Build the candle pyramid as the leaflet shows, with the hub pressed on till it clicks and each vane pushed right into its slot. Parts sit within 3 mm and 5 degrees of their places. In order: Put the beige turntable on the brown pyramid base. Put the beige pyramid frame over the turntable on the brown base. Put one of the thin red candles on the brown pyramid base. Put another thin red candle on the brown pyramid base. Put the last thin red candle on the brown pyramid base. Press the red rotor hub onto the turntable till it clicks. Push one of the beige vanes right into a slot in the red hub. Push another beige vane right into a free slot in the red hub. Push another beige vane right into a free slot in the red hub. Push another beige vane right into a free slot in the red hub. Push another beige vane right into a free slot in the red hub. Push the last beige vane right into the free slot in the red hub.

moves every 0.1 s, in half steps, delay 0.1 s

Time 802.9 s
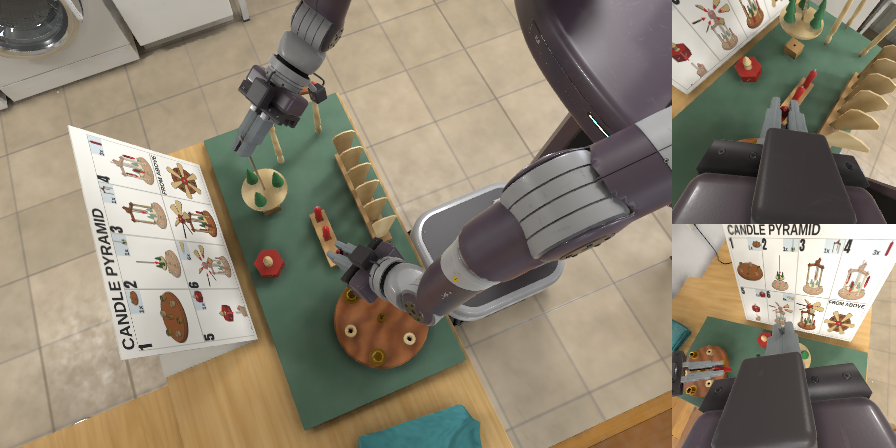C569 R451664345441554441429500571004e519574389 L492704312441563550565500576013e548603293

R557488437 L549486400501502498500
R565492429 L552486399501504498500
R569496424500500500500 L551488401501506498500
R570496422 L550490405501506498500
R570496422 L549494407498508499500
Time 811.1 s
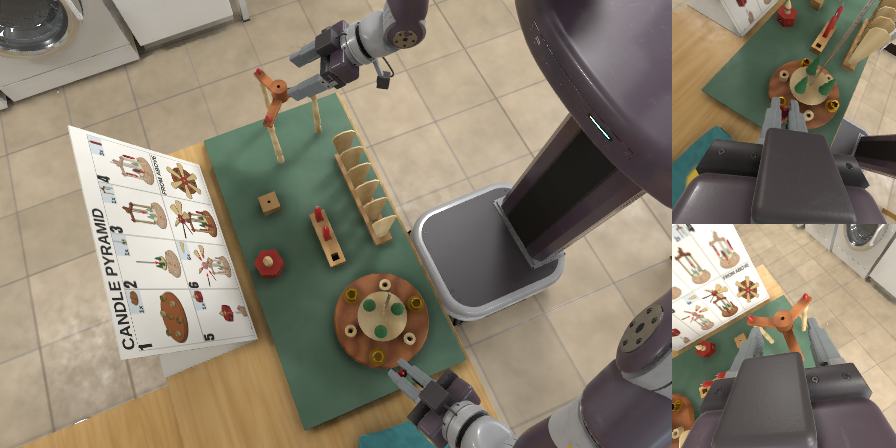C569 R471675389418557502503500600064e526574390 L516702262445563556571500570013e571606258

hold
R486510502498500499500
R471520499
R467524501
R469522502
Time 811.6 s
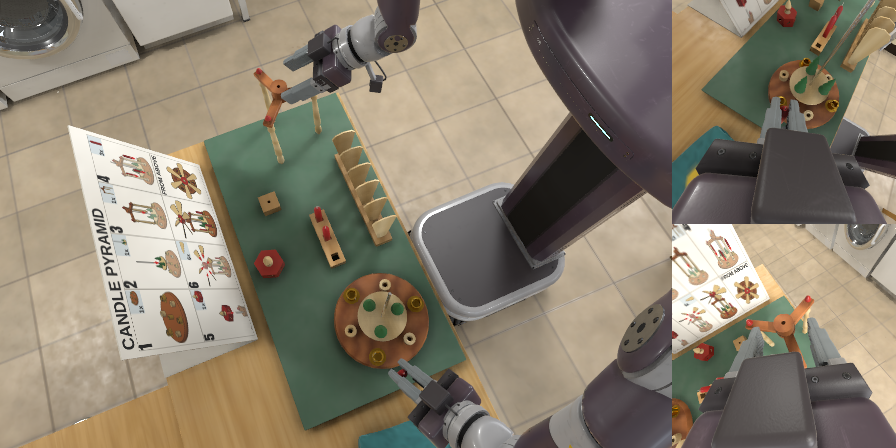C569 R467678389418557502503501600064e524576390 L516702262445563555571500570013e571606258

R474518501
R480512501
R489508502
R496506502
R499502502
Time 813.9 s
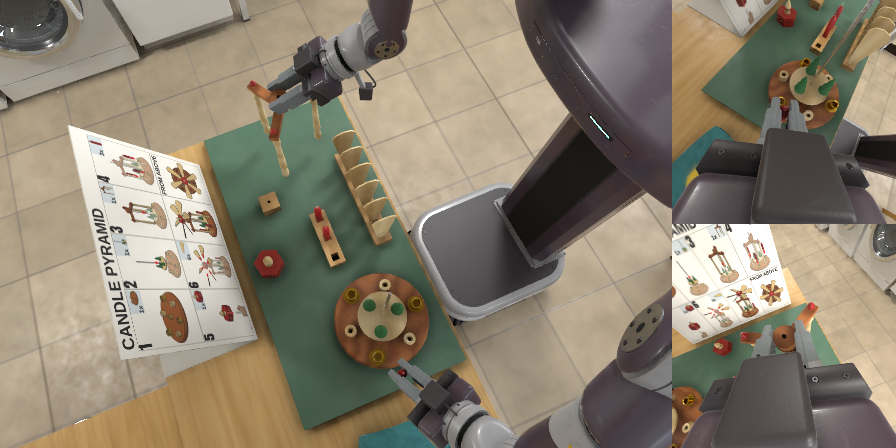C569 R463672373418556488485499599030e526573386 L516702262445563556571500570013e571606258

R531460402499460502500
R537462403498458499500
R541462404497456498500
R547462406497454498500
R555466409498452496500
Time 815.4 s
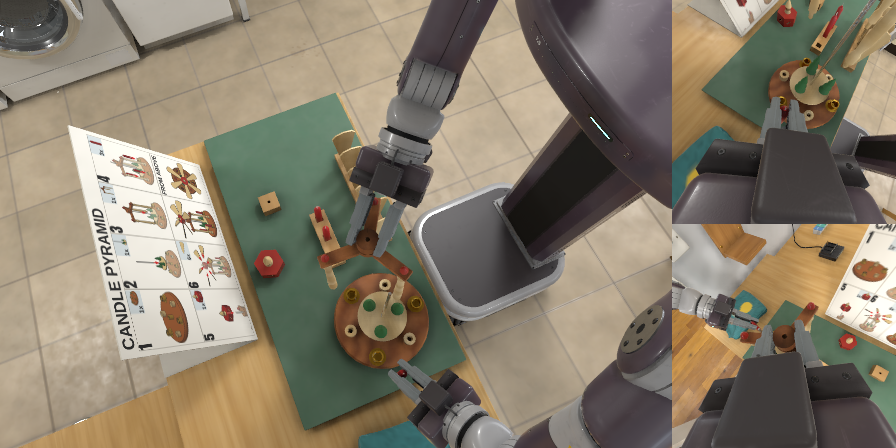C569 R502653296466557425410502543030e546560366 L516702262445563556571500570013e571606258

R530512448500492503500
R521514463
R512516479
R506510492500498500500
hold
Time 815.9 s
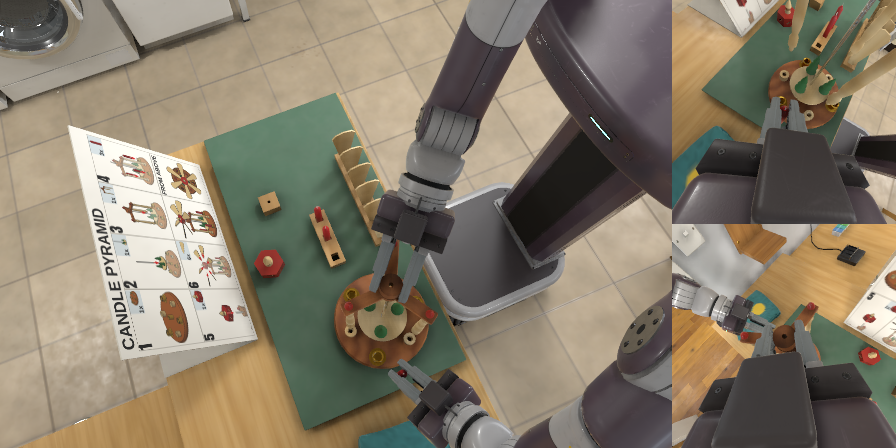C569 R509656283469557424407501538030e548565358 L516702262445563556571500570013e571606258

R502498504
hold
hold
R500498503
hold
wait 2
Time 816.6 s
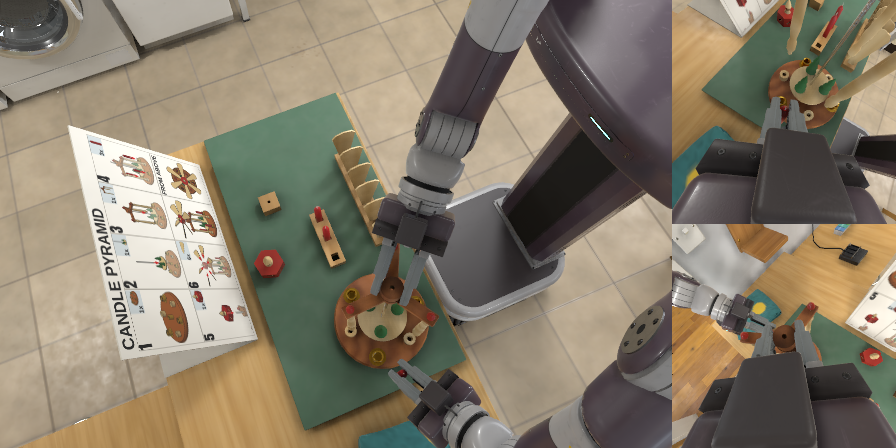C569 R509657282470557424407501537030e548566358 L516702262445563556571500570013e571606258

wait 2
R502500504499502502500
R502504504499506502500
R502508504499508502500
R502508504
R500508503
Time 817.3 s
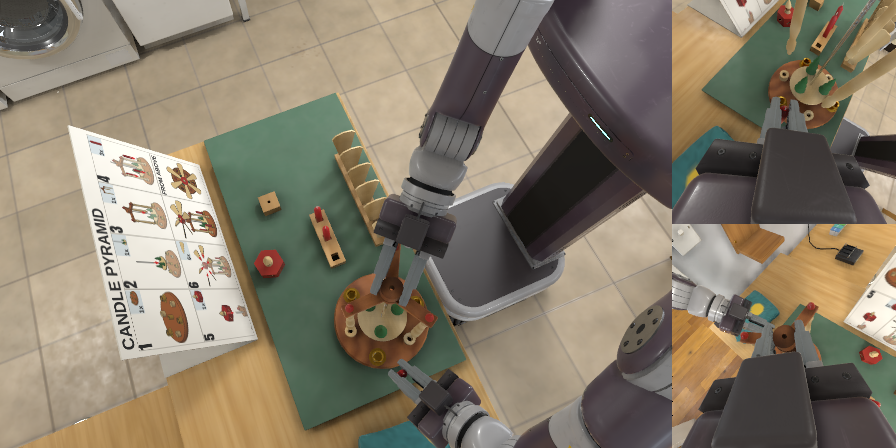C569 R509659283466556424409500541030e549567357 L516702262445563556571500570013e571606258

R500508503
R500508503
R502508504
R502510504
R502510504
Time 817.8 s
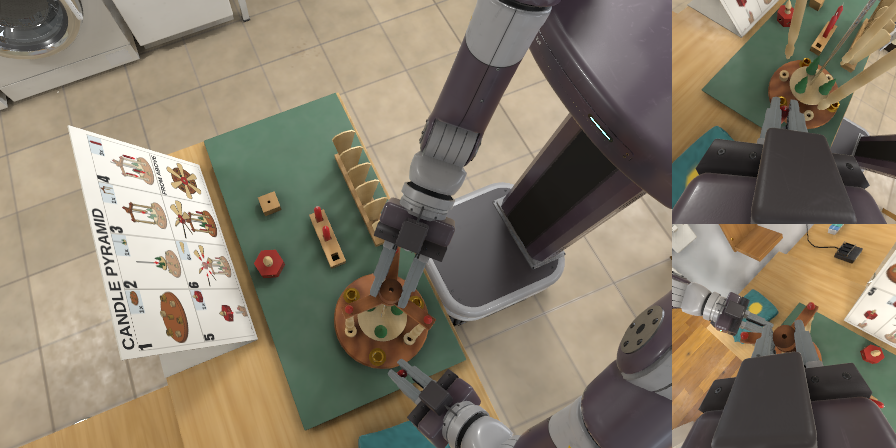C569 R509661283466556424409500541030e548569356 L516702262445563556571500570013e571606258

R502508504
R500508503
R500508503
R502510504
R503508502
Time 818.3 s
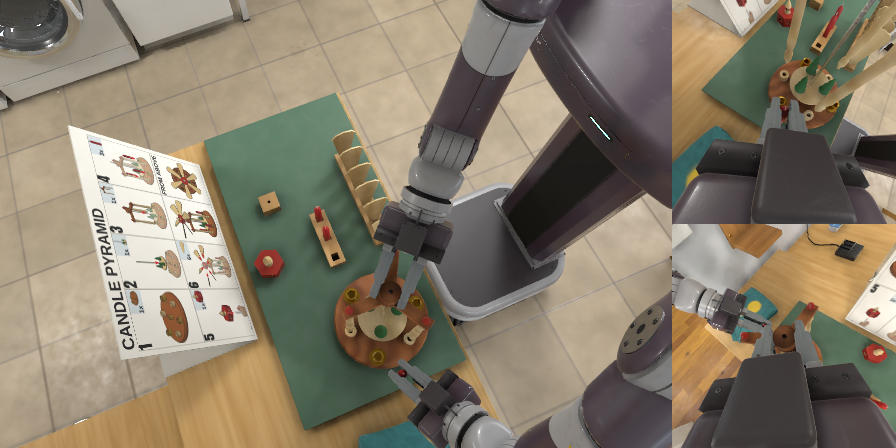C569 R509664283466556424409500541030e548572355 L516702262445563556571500570013e571606258

R503508502
R500508503
R500508503
R500508503
R502510504
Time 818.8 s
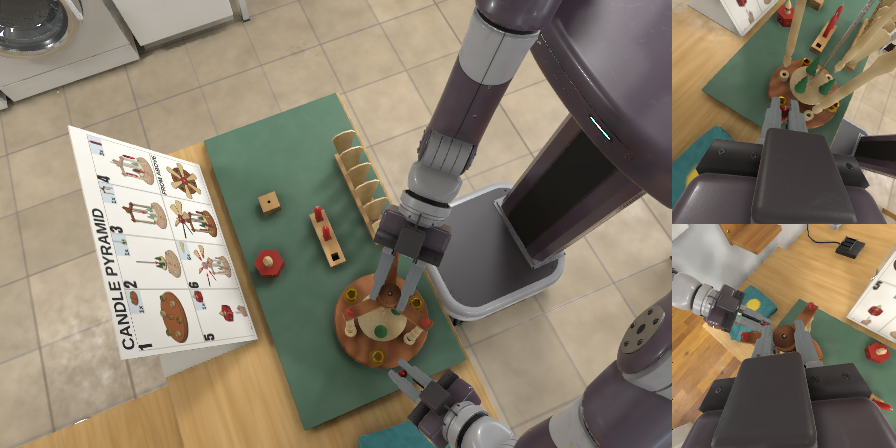C569 R509667282466556424409500541030e547574354 L516702262445563556571500570013e571606258

R502508504
R502508504
R500508503
R500508503
R500508503
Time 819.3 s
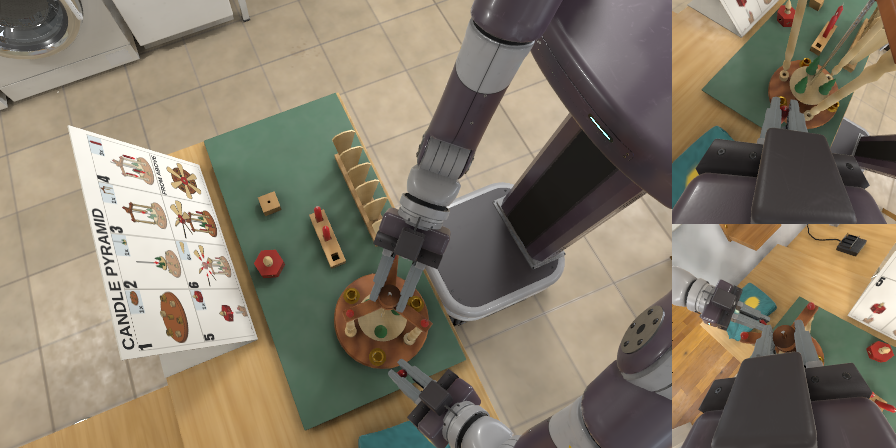C569 R509671283466556424409500541030e547577353 L516702262445563556571500570013e571606258

R502510504
R502510504
R503508502
R502508501
R500508503
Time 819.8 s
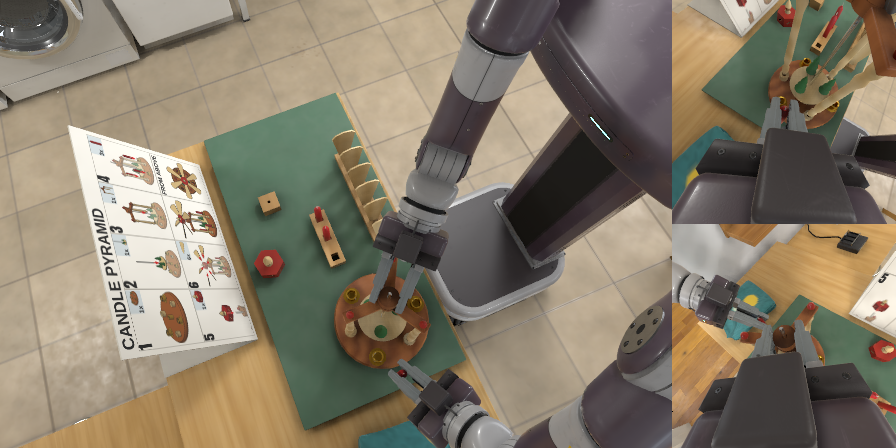C569 R509674282466556424409500541030e546580352 L516702262445563556571500570013e571606258

R500508503
R502508504
R502508504
R500508503
hold
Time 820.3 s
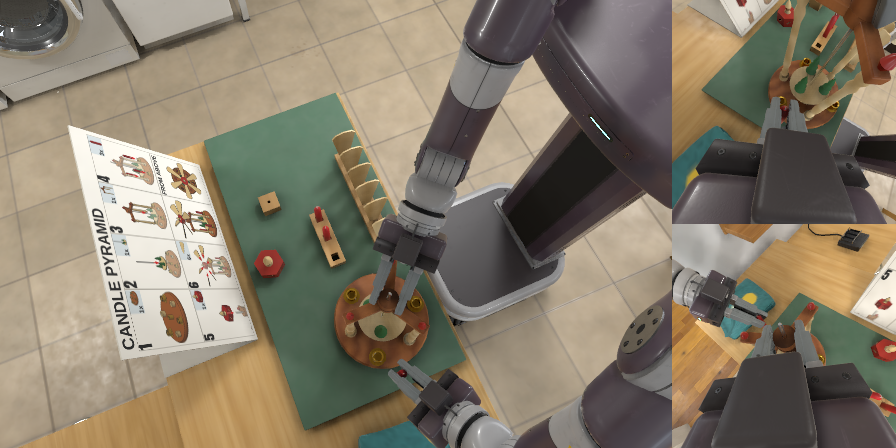C569 R509677282466556424409500541030e546582351 L516702262445563556571500570013e571606258

hold
R502500504500500500518
hold
hold
hold
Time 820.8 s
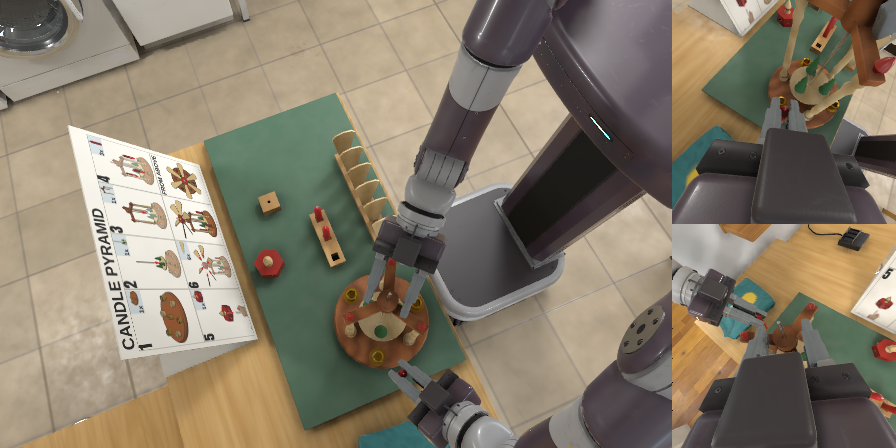C569 R509677282466556424409500541048e545582351 L516702262445563556571500570013e571606258

hold
hold
R506492512 L488504516
R511484523 L475510529
R511474533 L467514536
R514472539500498500496 L467514536498500499500
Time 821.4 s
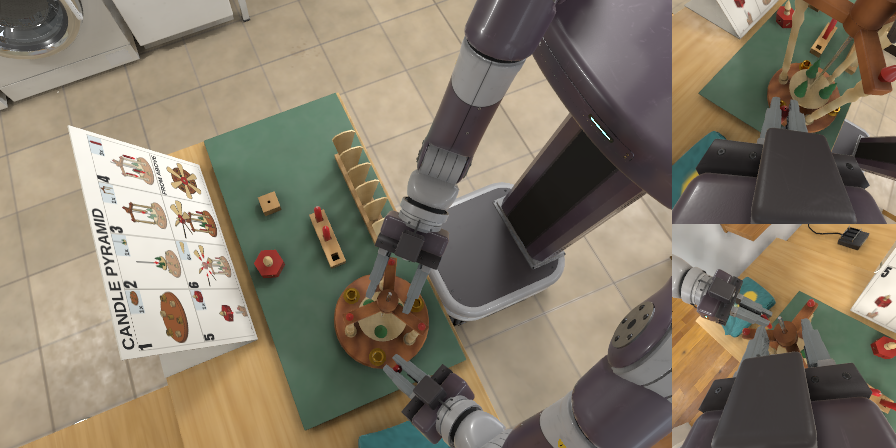C569 R510676285466556425409500541048e546580352 L513704265446563556571500570013e568608260

R510478549501484498500 L475512531
R503484558502468497493 L484510523
R492496570505456493500 L492506511
R482510581505450493500 L497500505
R471530582506454495500
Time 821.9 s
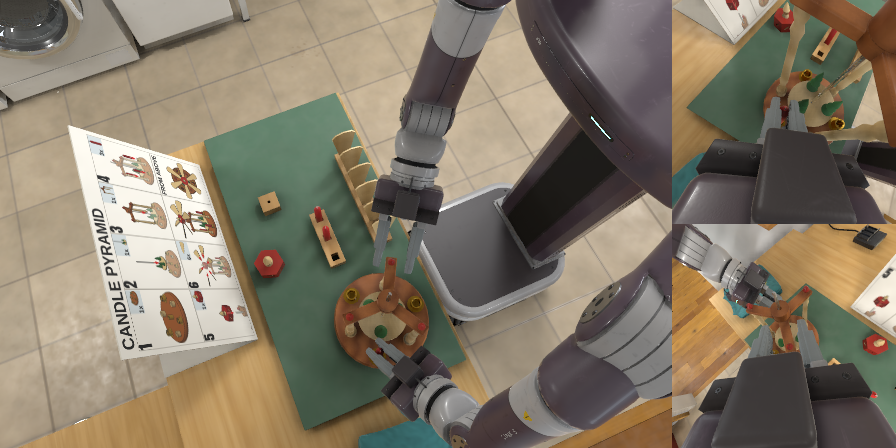C569 R511672301488559420401502516037e534574366 L507707271446563555572500570013e564611264

R463544577507462497500
R458552573506470502500
R453552570505480503500
R448552566505488503500
R447554565503492502500
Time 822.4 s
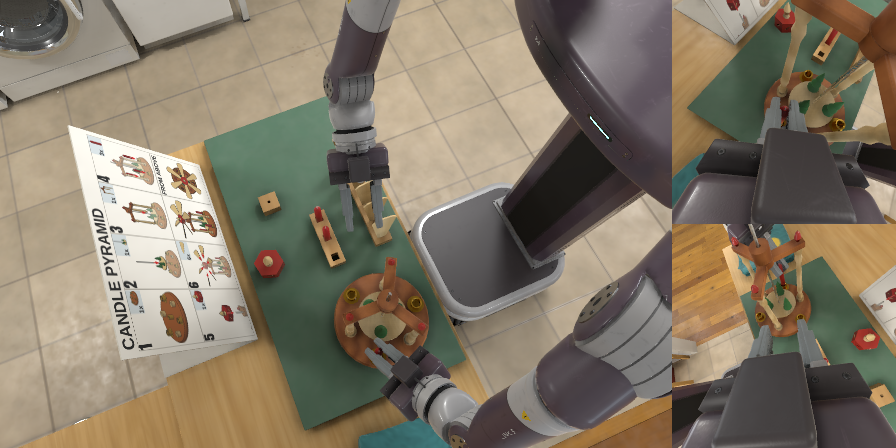C569 R499685321511564424401502488037e517586378 L507707271446563555571500570013e564611264

R448554563502494504500
R448552563502496504500
R451546559503496502500
R455542554502496501500
R462538544500498503500
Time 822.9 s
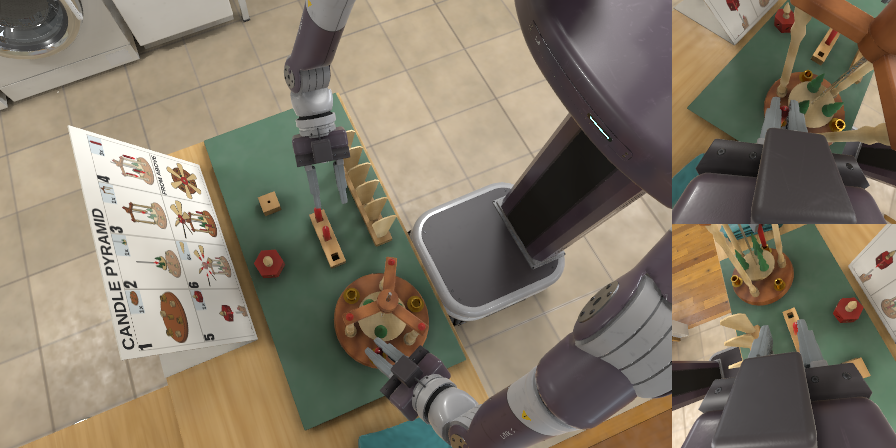C569 R486698336514566426402500482037e509599388 L507707272446563555571500570013e564611264

R470534535500496503500
R478526524502494501500
R485520514502494501500
R493512507502496501500
hold
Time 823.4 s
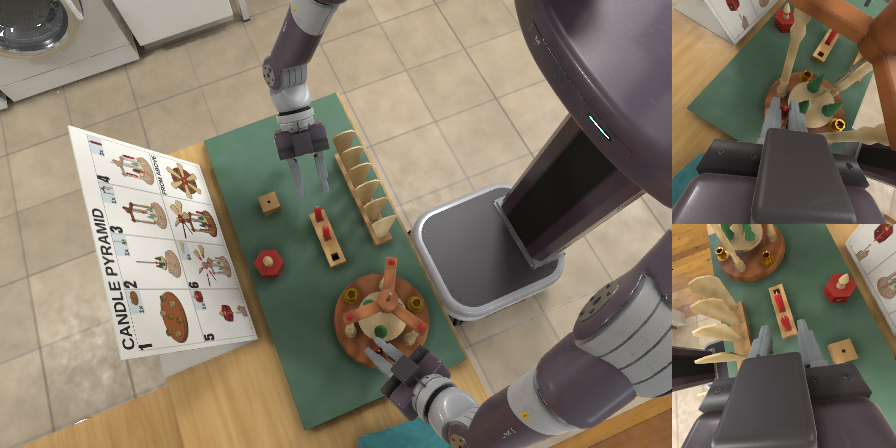C569 R478707345518566427403500476037e506611394 L507707272446563555571500570013e564611264

hold
hold
hold
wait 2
R503498500
hold
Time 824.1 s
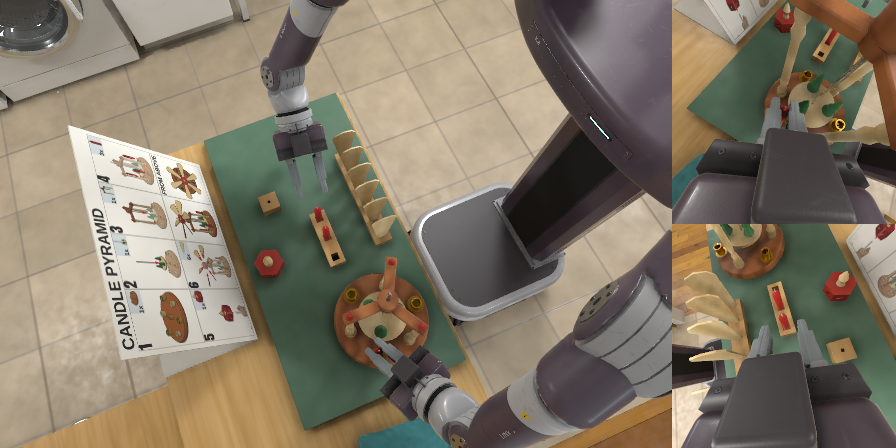C569 R478708345518567428403500476037e506612394 L507707272446563555571500570013e564611264

hold
hold
R507508490
R511518478
R510524473502500501500
R509524474
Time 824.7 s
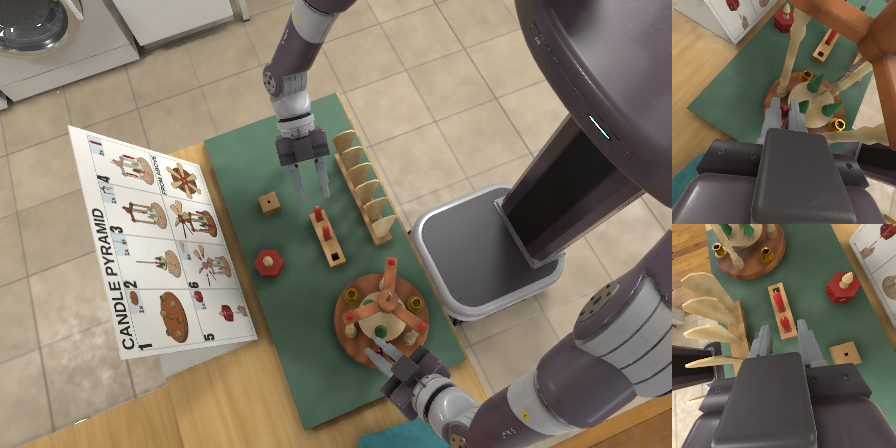C569 R479711342518567428403500476037e507615391 L507707272446563555571500570013e564611264

R509522477
R507516480
R504510488
R503506495
hold
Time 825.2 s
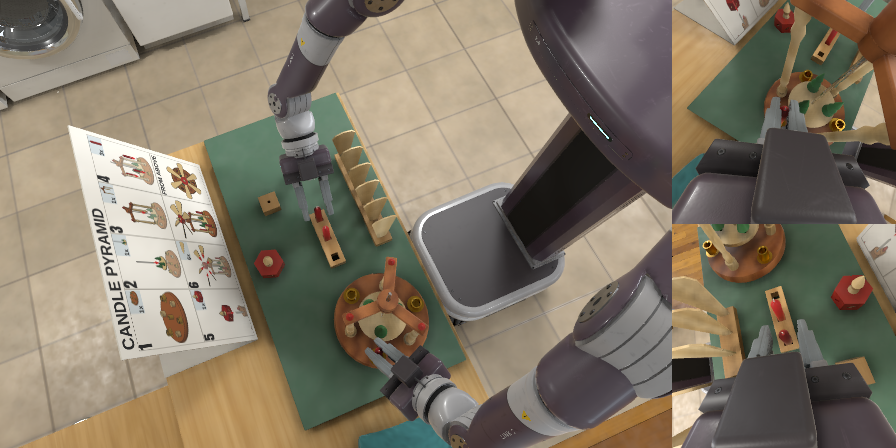C569 R481716336518567428403500475037e508620388 L507707272446563555571500570013e564611264

hold
R502498501500500500462
hold
hold
hold
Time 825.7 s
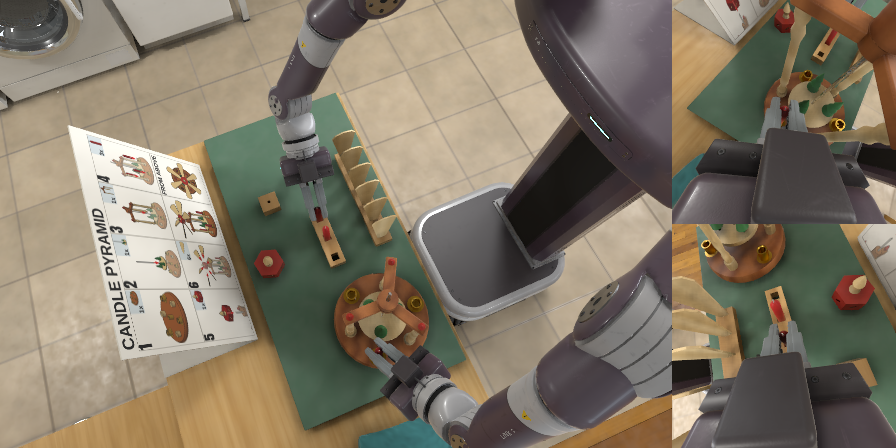C569 R481716336518567428403500476012e508620388 L507707272446563555571500570013e564611264

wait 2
R503482502
R503466502
R502452501
R502442497
R498440482497492505500
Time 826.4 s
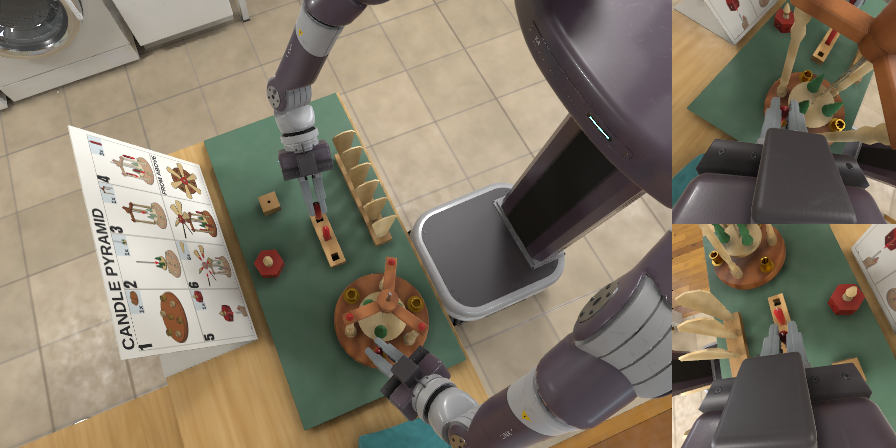C569 R481708336517567428403499476012e508613388 L507707272446563556572500570013e564611264

R493446461494484508500
R497460434497482508500
R510474414500484507500
R530492409503484502500
R547508413505484496500
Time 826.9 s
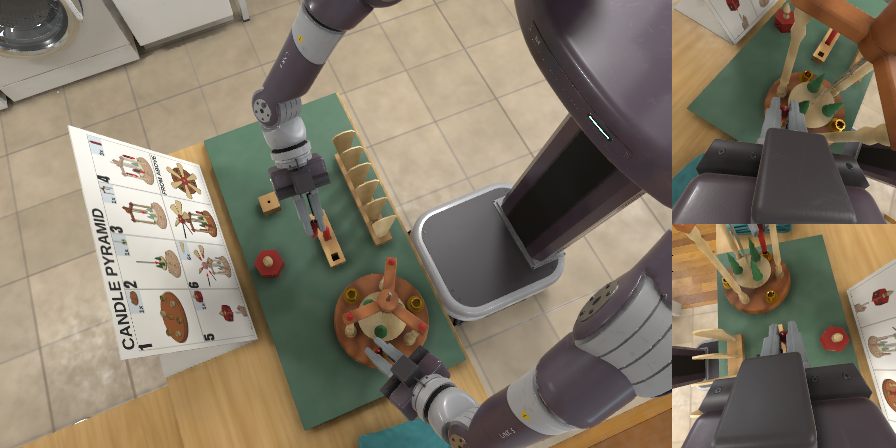C569 R482698317525568431408494461012e511607376 L507707272446563555571500570013e564611264

R555516419503486492500
R555518429502486494500
R549516441501488496500
R539514452498490496500
R530514465497492498500
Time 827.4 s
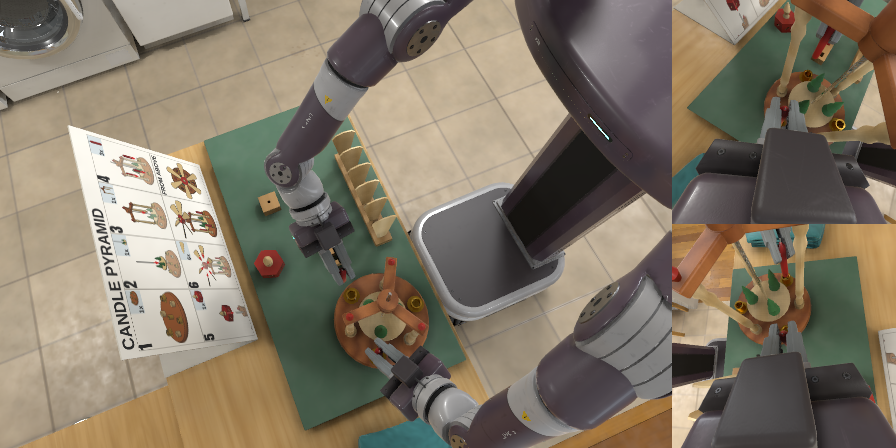C569 R494702299536569437413500450012e516615365 L507707271446563555571500570013e564611264

R521516478497494500500
R511510491497496500500
hold
hold
hold
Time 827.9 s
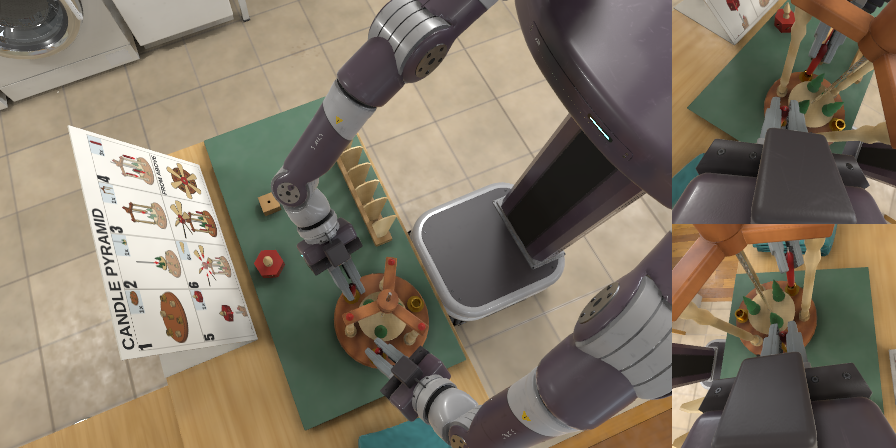C569 R498705295539567437415499447012e519622362 L507707271446563555571500570013e564611264

hold
hold
hold
hold
R501496506
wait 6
R503500502 L502500501
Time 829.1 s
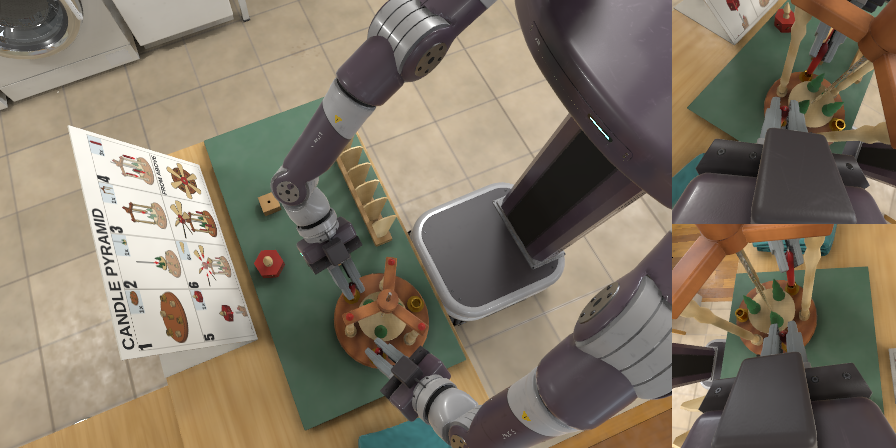C569 R497705295539567437415499447012e519622362 L507707271446563555571500570013e564611264

R502504501 L503502500
R500508503502500501500 L503504500
R502508504 L503508502
R502506504 L502508504
R502508504 L500508503
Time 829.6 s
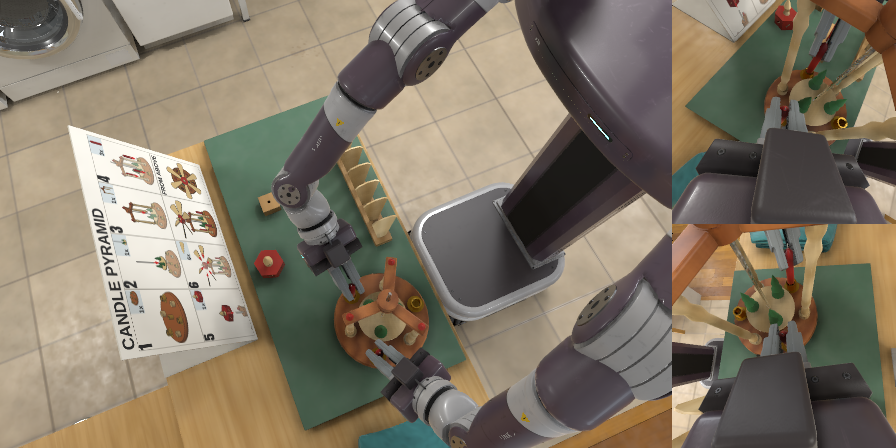C569 R497707295539568438415499447012e519624362 L508709271446563556572499570013e564612264

R502510504 L500508503
R502508501 L500510503
R503508502 L502510501
R502508504 L502508501
R502506504 L500506503
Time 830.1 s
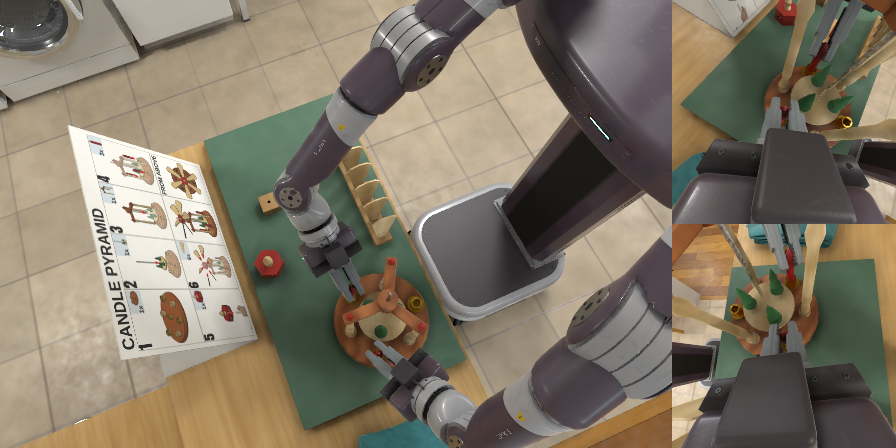C569 R497710295539568438415500447012e520628363 L507712271446563556572499570013e564616264

hold
hold
L500498503
hold
hold
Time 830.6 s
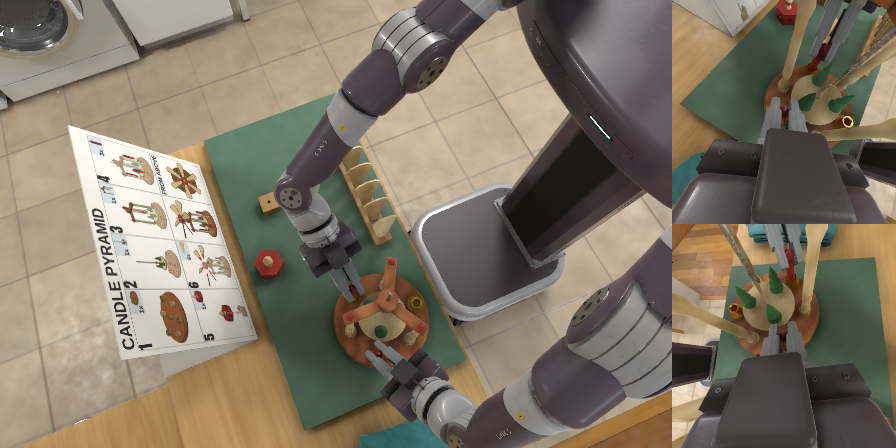C569 R498711295539568438415500447012e520630363 L507712271446563556571500570013e564616264

hold
R500500503500500500516 L500498503500500500515
hold
hold
R503496502
hold
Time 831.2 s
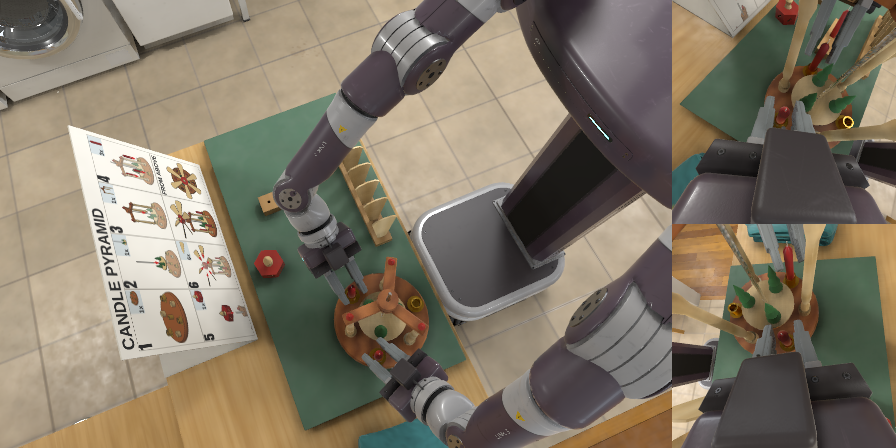C569 R497711295539568438415500447028e520631363 L507713271446563556571499570028e564616264

hold
hold
R492482519 L515484489
R482466536497502500503 L529470476
R476466551496512499500 L533458474
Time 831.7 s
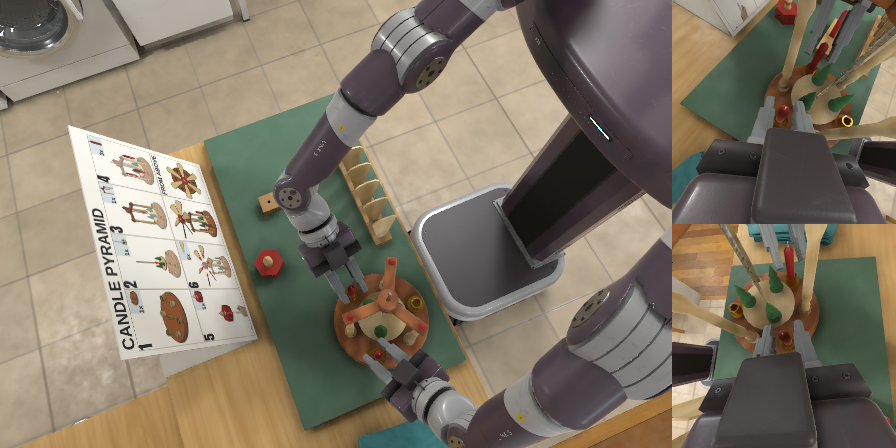C569 R497710296539568438415500447028e519628363 L508711270446563556571499570028e565615263

R477478564494524498506 L529454479
R472484581493534500500 L526454481
R467486595493538500500 L522456483
R469494596492530497500 L516462487
R475504590492518497500 L513472492
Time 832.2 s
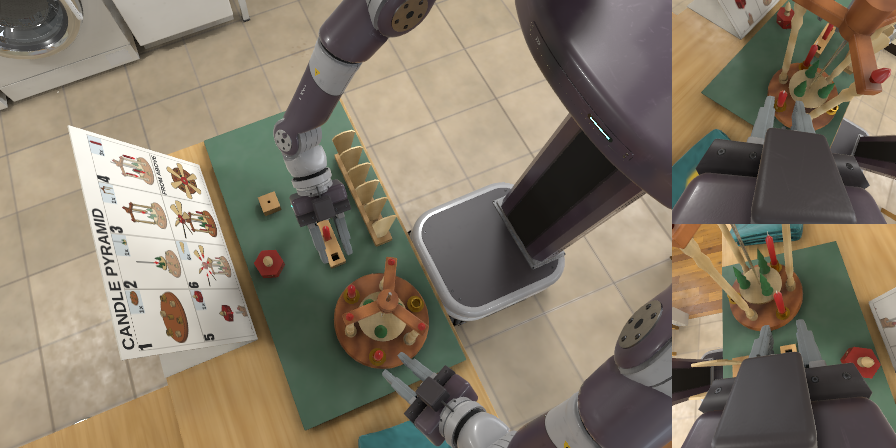C569 R489704315522563426405497469035e512611375 L516700263446563555571500570028e570604259

R482512578493512495500
R487514564493510495500 L503494500
R491516547495510497500
R494514530497508498500
R497506515498504499500
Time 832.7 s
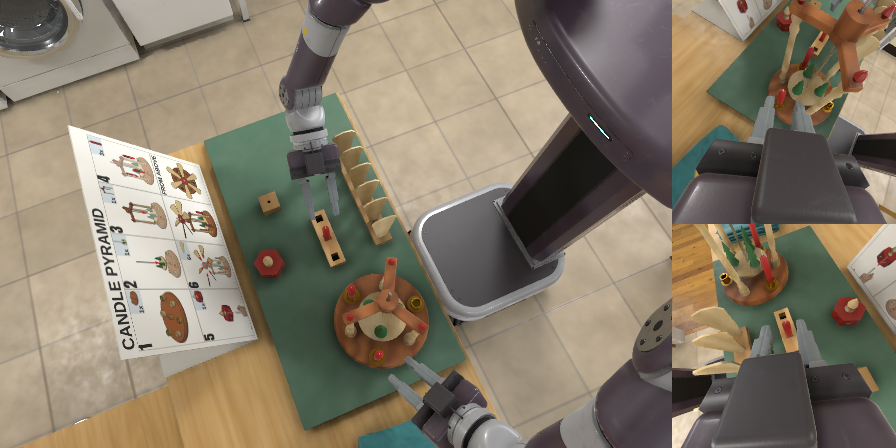C569 R484707334514558419402499482035e508614389 L517697262446563556571499570028e571601258

hold
hold
hold
L500498503
hold
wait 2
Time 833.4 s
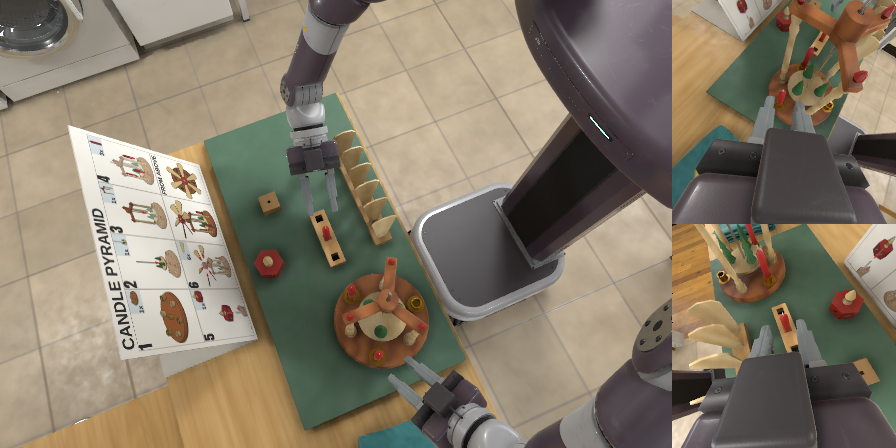C569 R483708335513557419401500484035e508615390 L517697262446563556571499570028e571601258

hold
hold
R502500501
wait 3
R505508489500502500500
R507518476
R506522470
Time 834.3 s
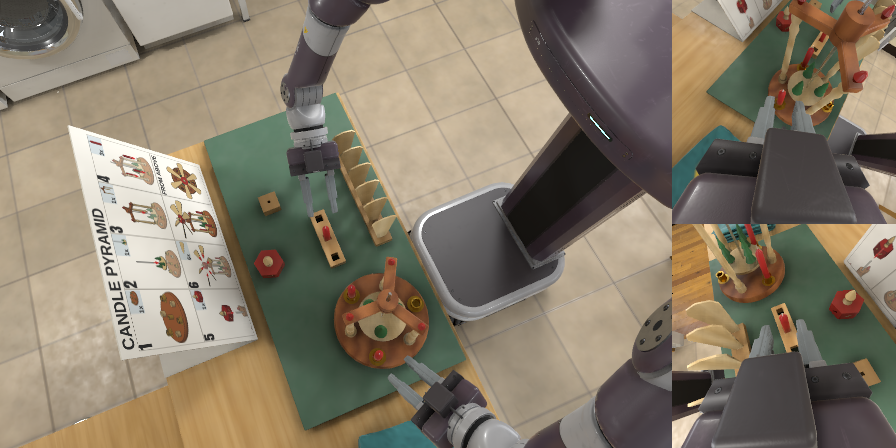C569 R483709334513557419401500484035e508616389 L517697262446563556571499570028e571601258

R505520469500500500500
R507518473
R507514480
R504508488
R502502494
